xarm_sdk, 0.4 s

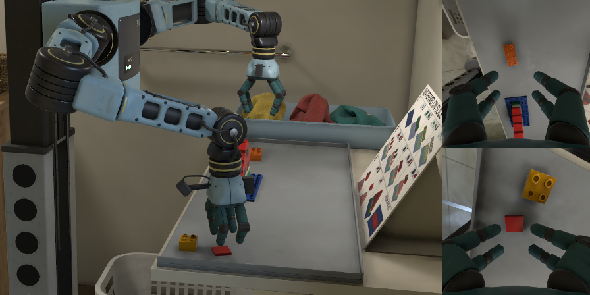R 403 -385 30, 5 2 -100, -34 94 0, 39, tips 19 -28 112, 19 27 112, -19 27 112, -19 -27 112. L 411 248 156, 0 0 -100, 99 -17 0, 55, tips 19 35 131, 19 -36 131, -19 -35 131, -19 36 131. Base. Camera 552 -1675 559, -12 96 -26, 99 13 3
right.set_servo_cartesian([403.4, -385.2, 30.0, -179.9, 3.0, -159.9])
right.set_gripper_position(295)
right.move_thumb(18.6, -28.0, 112.2)
right.move_index(18.6, 27.0, 112.3)
right.move_middle(-18.6, 26.6, 112.3)
right.move_ring(-18.6, -26.8, 112.4)
left.set_servo_cartesian([411.1, 248.4, 155.9, 179.8, 0.1, 80.4])
left.set_gripper_position(416)
left.move_thumb(18.5, 35.2, 130.5)
left.move_index(18.6, -35.7, 130.5)
left.move_middle(-18.6, -35.3, 131.0)
left.move_ring(-18.6, 35.7, 131.2)
base.move(0.0, 0.0, 0.0)

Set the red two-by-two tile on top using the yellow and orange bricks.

right.set_servo_cartesian([351.0, -384.6, 53.6, -180.0, 0.3, -170.2])
right.set_gripper_position(307)
right.move_thumb(18.6, -29.0, 112.5)
right.move_index(18.6, 28.8, 113.1)
right.move_middle(-18.6, 28.4, 112.5)
right.move_ring(-18.6, -28.6, 112.6)
left.set_servo_cartesian([410.8, 248.5, 156.0, 179.8, 0.1, 80.4])
left.set_gripper_position(421)
left.move_thumb(18.5, 35.4, 130.5)
left.move_index(18.6, -35.5, 130.6)
left.move_middle(-18.6, -35.4, 130.5)
left.move_ring(-18.6, 35.4, 131.2)
base.move(-0.1, 0.0, 0.0)
